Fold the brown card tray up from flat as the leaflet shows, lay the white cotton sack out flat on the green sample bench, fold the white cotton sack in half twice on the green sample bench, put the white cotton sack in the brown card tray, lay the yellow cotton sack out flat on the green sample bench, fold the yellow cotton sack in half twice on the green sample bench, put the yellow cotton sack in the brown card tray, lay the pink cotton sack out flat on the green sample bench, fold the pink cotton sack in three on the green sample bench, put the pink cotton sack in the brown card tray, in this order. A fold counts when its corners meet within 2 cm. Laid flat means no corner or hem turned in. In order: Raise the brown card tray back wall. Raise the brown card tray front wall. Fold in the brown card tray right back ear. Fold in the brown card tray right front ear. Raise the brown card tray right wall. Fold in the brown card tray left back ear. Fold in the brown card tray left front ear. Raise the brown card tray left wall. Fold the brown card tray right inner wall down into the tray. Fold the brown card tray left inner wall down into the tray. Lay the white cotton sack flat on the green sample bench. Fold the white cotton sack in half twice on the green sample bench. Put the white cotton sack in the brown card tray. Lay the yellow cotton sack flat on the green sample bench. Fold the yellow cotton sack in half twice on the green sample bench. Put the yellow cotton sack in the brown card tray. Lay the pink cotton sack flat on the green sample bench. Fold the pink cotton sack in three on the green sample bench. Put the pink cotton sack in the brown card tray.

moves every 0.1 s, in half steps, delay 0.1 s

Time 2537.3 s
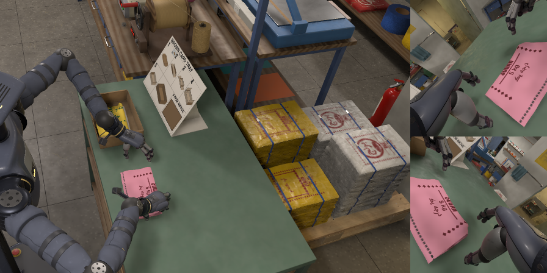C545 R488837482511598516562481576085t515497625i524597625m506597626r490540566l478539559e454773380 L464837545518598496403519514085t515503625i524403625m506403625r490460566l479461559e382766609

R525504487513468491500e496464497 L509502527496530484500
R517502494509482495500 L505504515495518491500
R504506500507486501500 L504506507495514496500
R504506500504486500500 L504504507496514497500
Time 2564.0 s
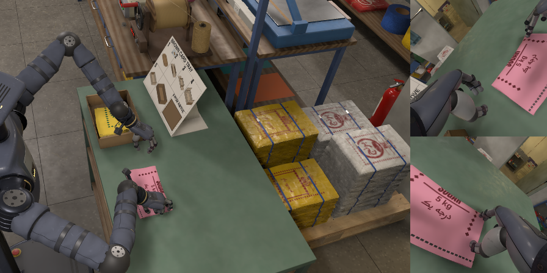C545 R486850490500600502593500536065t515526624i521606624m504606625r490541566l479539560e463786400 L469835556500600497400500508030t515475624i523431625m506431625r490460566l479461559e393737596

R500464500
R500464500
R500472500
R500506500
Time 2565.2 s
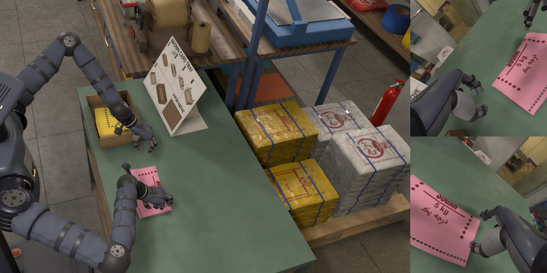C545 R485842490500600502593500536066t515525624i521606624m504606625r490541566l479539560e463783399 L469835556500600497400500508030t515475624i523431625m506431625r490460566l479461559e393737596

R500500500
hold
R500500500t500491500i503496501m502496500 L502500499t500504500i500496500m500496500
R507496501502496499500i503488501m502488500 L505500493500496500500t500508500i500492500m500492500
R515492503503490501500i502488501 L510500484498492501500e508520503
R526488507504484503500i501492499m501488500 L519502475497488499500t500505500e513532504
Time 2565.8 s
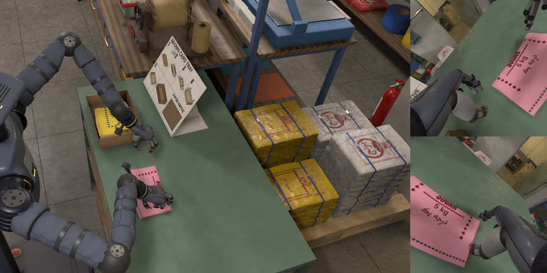C545 R486841490500600502593499537066t515519624i523599626m506601625r490541566l479539560e463782399 L469835555500600496400500507037t515479624i523427625m506427625r490460566l479461559e393738595

R533486508504480503500i500492499m500488500 L525504469497484499500e521538501
R536484509504480503500i500490500m500488500 L526504467497482499500m500499500e527540495
R534486510504480503500i500488500m500488500 L526504467497482499500e523540497
R527488509503482501500t500503500i500499500m500499500r500500499l500500499 L519502472497486499500e521532494
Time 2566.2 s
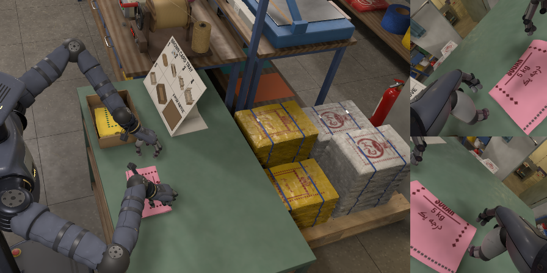C545 R492838492497600504587500549054t515516624i524586625m506585625r490541566l479539560e463780397 L474836549500600494400500495046t515484624i524423625m506423625r490460566l479461559e397745595

R519490506503488501500t501519496i499493499m500493498r500500497l500500498 L512502480498490501500e515522495
R510494502t500502500i500497500m500497500r500500499l500500499 L508500489
Rt501515497i499487499m500488498r500500499l501500499
Rt499489502i501499501m500500501r500500502l500500501
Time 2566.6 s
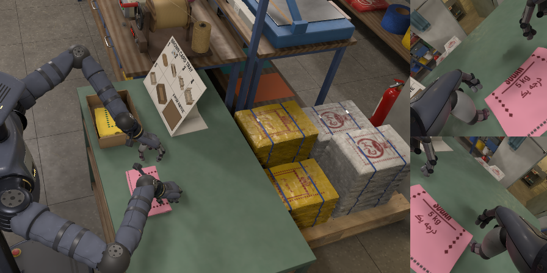C545 R497836493496600506582500557035t516527623i523578625m506577625r490541564l478539559e463778397 L477836544500600493401500488046t515484624i524423625m506423625r490460566l479461559e401750594

Ri501502500l500500501
Rl500500501
Rt500495500i500502500
hold
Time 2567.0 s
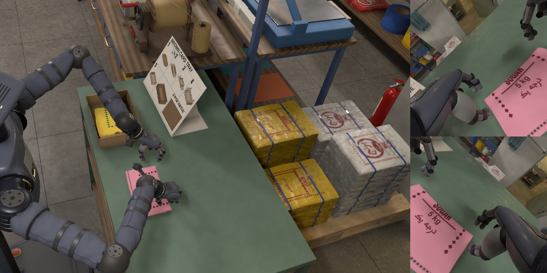C545 R497836493496600506582500557044t515518625i524577625m506577625r490540566l478539560e463778397 L477836544501600493401500488046t515484624i524423625m506423625r490460566l479461559e401750594

hold
hold
R499514512500502500500 L507514492500498500500
R498530523498504501500 L514530484499496503500
R498542528499506503500 L517542480500496504500
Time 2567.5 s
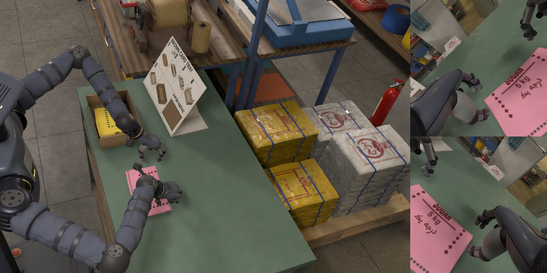C545 R497837494496600506582500557046t515516624i524578626m506577625r490540566l479539560e463779398 L478837544501600493401500487046t515484624i524423625m506423625r490460566l479461559e402751594

R501544524499506503500e507518532 L518546482499496503500
R501538515e505514522 L512538487
R500528504e500512509 L503528496500498500500
R496522500 L498520501
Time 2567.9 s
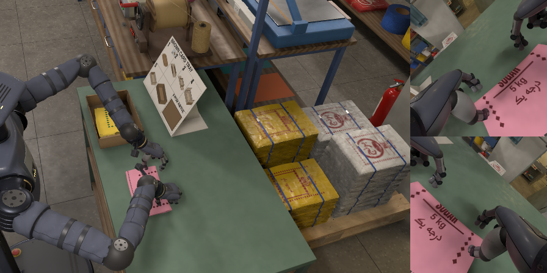C545 R497846499494600505584502554046t515516624i524578626m506577625r490540566l479539560e465783404 L481847540498600492401497485046t515484624i524423625m506422625r490460566l479461559e407757590

R498514501 L500516500
R500508500
L500502500
hold
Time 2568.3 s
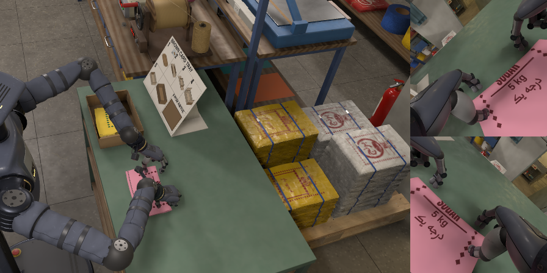C545 R497850499495600505584502554046t515516624i524578626m506577625r490540566l479539560e465785405 L481850540498600493401497484046t515484624i524423625m506423625r490460566l479461559e408760589

hold
hold
hold
R500502500
R500504500 L500504500
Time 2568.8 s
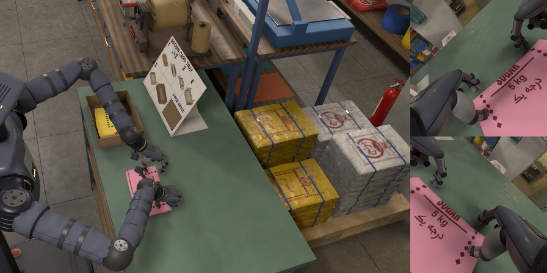C545 R497850499495600505584502554046t515516624i524578626m506577625r490540566l479539560e464785405 L481850540498600493401497484046t515484624i524423625m506423625r490460566l479461559e408760589

R500508500
R500510500 L499504498
R498512501
L500506500
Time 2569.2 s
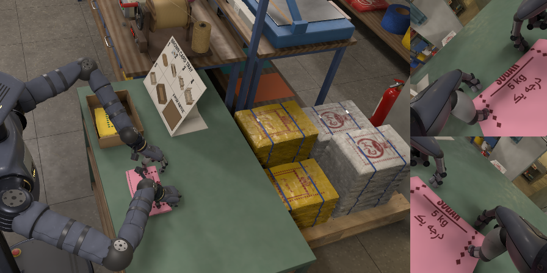C545 R497851499495600505584502554046t515516624i524578626m506577625r490540566l479539560e464785405 L481850540498600493401497484046t515483624i524423625m506423625r490460566l479461559e408760589

R500512500
Rm500501500
Rt502501500
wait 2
R499510498t501505500i500494499m500496500 L500506500t500495500i500505500m500505500
R495510496 L496506500
R493510495i500495500m500495500 L493506499i500505500m500505500
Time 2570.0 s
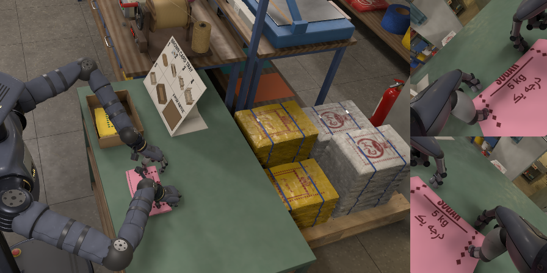C545 R497851499495600505584502554045t514516624i524576625m506577625r490540566l479539560e464785405 L481851540498600493401497484044t515483624i523424625m506423625r490460566l479461559e408760589

R493510495t501504500i500496500m500496500 L494506501t501496500i500505500m500505500
R494510496t501503500m500496500 L494506501t500496500i500505500m500505500
R494510496t501503501i500496500m500496500 L493506499i500505500m500505500
R494510496i500496500m500496500 L493506499t500497500i500505500m500505500
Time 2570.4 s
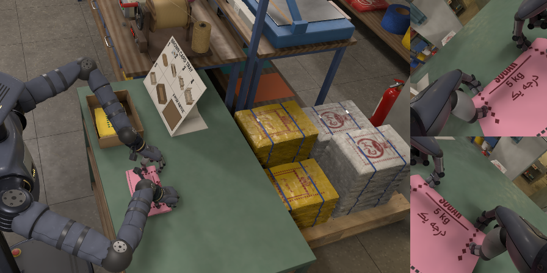C545 R495851498495600505584502554033t514522624i524570625m506570625r490540566l479539560e464785404 L479851540498600493401497484031t515477624i523431625m506430625r490460566l479461559e408760590

R493510495t501502501i500496500m500496500 L493506499t500497500i500505500m500505500
R493510495t501503500i500496500m500495500 L493506499t501498501i500505500m500505500
R491510496t500503500i500496500m500495500 L491508500t501498501i500505500m500505500
R493510495i500496500m500495500 L491508500t501498501i500505500m500505500
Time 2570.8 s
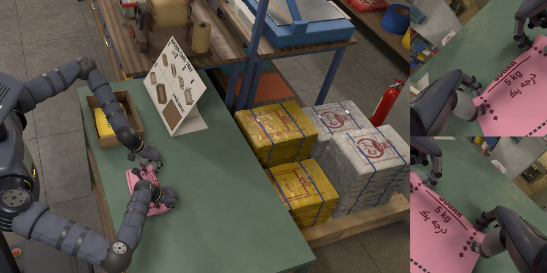C545 R494851497495600505584502554023t515527624i524566625m506566625r490540566l479539560e464785403 L478850539499600493401497484020t514472624i524437625m506436625r490460566l479461559e407761590

R493510495t500502501i500495500m500495500 L491508500t500497500i500505500m500505500
R493510495i500495500m500495500 L493508499t500497500i500506500m500505500
R495512494t500502501i500494500m500495500 L493508499t500497501i500506500m500505500
R495512496t500503501i499494500m500495500 L494510501t500496500i500507499m500506499
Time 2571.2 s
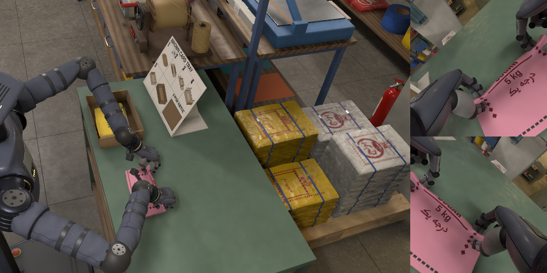C545 R492850497495600505584501554014t515532624i524561626m506560626r490540566l479539560e463786402 L476850539499600493401498484011t515468624i524442626m506441626r490460566l479461559e406761591

Rt500504500i499493499m500494499 Lt500495500i500508499m500506499
Rt500506500i499493499m500493499 Lt500493499m500507499
R500512496t500508499i500493499m500493499 Lt500498499m500507499
Rt500504499i500498500m500497499 Li499502499m499508499
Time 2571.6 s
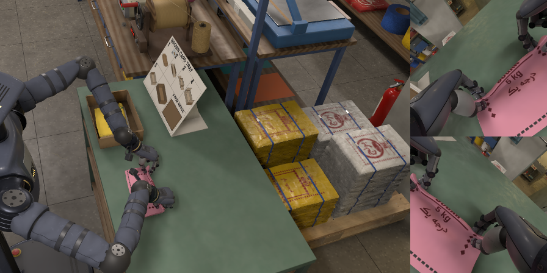C545 R492850497495600506584501554010t515532625i524556626m506557626r490540566l479539560e463786402 L476850539499600492401498484006t515467625i525447626m507445626r490460566l479461559e406761591

Rt501510497i499495498m500495497r500500499l500500499 L499510503t500492498i498505498m499504498
Rt501515495i498493497m499492496r500500497l500500497 Lt500486497i498507498m499504497r500500498l500500498
Rt501516495i498492497l501500497 Lt501483495i497508497m499505496r500500497l501500497
Rr500500497
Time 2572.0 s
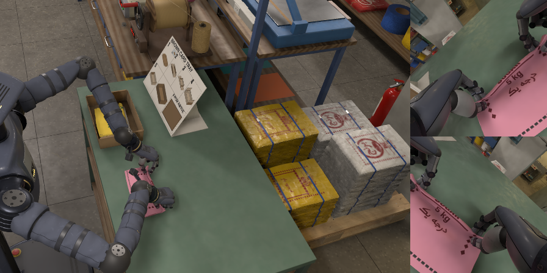C545 R492850496495600506584501554005t515534625i525555626m507554625r490540565l478539558e463786401 L476850539499600492401498484005t515468625i525448626m507448626r490460566l479461559e406761591

R501512497r500500497l501501498 L499510503r500500497l501499497
Rl501500498 Lt501485496r500500497
Rr500500497l500500498 Ll500500498
Rt502520494i497490497m499491496l500500498 Lt502479493i497511496m499509495r500500497l500500498
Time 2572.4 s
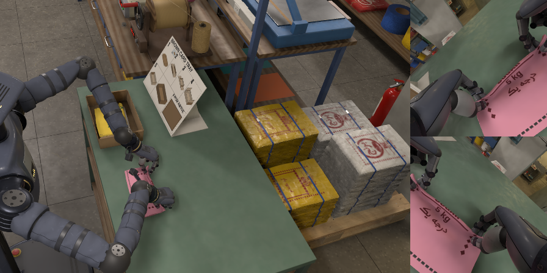C545 R492850496495600506584501554004t515535625i525554626m506553625r491540561l479540555e463786401 L476850539499600492401498484003t515466625i524448626m506448626r491460562l479460555e406761591

R501510497t503526490i496488495m499489494r499500497l500500498 Lt503474490i496514495m499511494l500500498
R500508496i497487495l500501498 L499508503m499512494r500499497l500499498
R500506496i497488495m500489494r500501498 L497504504t503474490i497514494l500499498
R497492495r500501498l500501499 L493492504r499499498
